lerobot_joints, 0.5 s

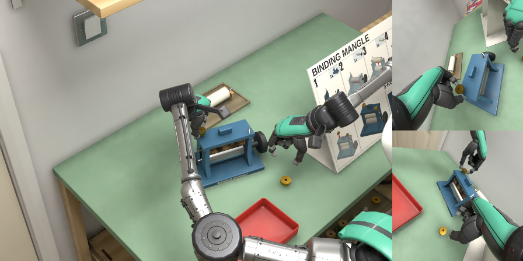R joints 115 32 -87 124 -114 83 -103, 454 23 922, 0 0 -100, 96 29 0, 26, tips 15 18 125, 16 75 126, 6 44 74, -10 40 66, -21 39 59. L joints 103 41 -69 75 101 -75 -30, 639 146 959, 2 0 -100, -45 89 -1, 10, tips 15 -33 124, 15 -72 126, 6 -43 74, -10 -40 66, -22 -39 60. Torso joints 146. Base. Camera -108 850 1967, 52 -49 -70, -68 -74 1
{"right_j1.pos": 114.7, "right_j2.pos": 32.1, "right_j3.pos": -86.6, "right_j4.pos": 123.9, "right_j5.pos": -114.3, "right_j6.pos": 83.0, "right_j7.pos": -103.2, "right_grip.pos": 27, "right_thumb_x.pos": 14.9, "right_thumb_y.pos": 18.4, "right_thumb_z.pos": 124.6, "right_index_x.pos": 15.6, "right_index_y.pos": 75.3, "right_index_z.pos": 125.8, "right_middle_x.pos": 6.0, "right_middle_y.pos": 43.8, "right_middle_z.pos": 74.0, "right_ring_x.pos": -9.6, "right_ring_y.pos": 39.9, "right_ring_z.pos": 66.0, "right_little_x.pos": -21.4, "right_little_y.pos": 39.3, "right_little_z.pos": 59.4, "left_j1.pos": 103.0, "left_j2.pos": 40.8, "left_j3.pos": -69.3, "left_j4.pos": 75.1, "left_j5.pos": 101.1, "left_j6.pos": -75.1, "left_j7.pos": -29.9, "left_grip.pos": 11, "left_thumb_x.pos": 15.0, "left_thumb_y.pos": -32.6, "left_thumb_z.pos": 124.3, "left_index_x.pos": 14.7, "left_index_y.pos": -72.1, "left_index_z.pos": 125.6, "left_middle_x.pos": 5.9, "left_middle_y.pos": -43.4, "left_middle_z.pos": 74.2, "left_ring_x.pos": -9.8, "left_ring_y.pos": -40.1, "left_ring_z.pos": 65.8, "left_little_x.pos": -21.6, "left_little_y.pos": -39.3, "left_little_z.pos": 59.7, "t1.pos": 145.5, "forward.pos": 0.0, "left.pos": 0.0, "turn_left.pos": 0.0}

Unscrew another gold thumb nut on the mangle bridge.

{"right_j1.pos": 114.7, "right_j2.pos": 32.0, "right_j3.pos": -86.6, "right_j4.pos": 123.9, "right_j5.pos": -114.3, "right_j6.pos": 83.0, "right_j7.pos": -103.1, "right_grip.pos": 27, "right_thumb_x.pos": 15.0, "right_thumb_y.pos": 18.8, "right_thumb_z.pos": 124.6, "right_index_x.pos": 15.6, "right_index_y.pos": 75.2, "right_index_z.pos": 125.8, "right_middle_x.pos": 6.0, "right_middle_y.pos": 43.9, "right_middle_z.pos": 73.6, "right_ring_x.pos": -9.6, "right_ring_y.pos": 40.2, "right_ring_z.pos": 65.3, "right_little_x.pos": -21.0, "right_little_y.pos": 39.3, "right_little_z.pos": 59.2, "left_j1.pos": 103.1, "left_j2.pos": 40.8, "left_j3.pos": -69.3, "left_j4.pos": 75.0, "left_j5.pos": 101.1, "left_j6.pos": -75.2, "left_j7.pos": -29.9, "left_grip.pos": 0, "left_thumb_x.pos": 17.1, "left_thumb_y.pos": -55.1, "left_thumb_z.pos": 115.7, "left_index_x.pos": 18.4, "left_index_y.pos": -45.9, "left_index_z.pos": 117.4, "left_middle_x.pos": 6.0, "left_middle_y.pos": -43.4, "left_middle_z.pos": 68.4, "left_ring_x.pos": -9.8, "left_ring_y.pos": -40.1, "left_ring_z.pos": 61.0, "left_little_x.pos": -20.4, "left_little_y.pos": -39.4, "left_little_z.pos": 55.4, "t1.pos": 145.5, "forward.pos": 0.0, "left.pos": 0.0, "turn_left.pos": 0.0}
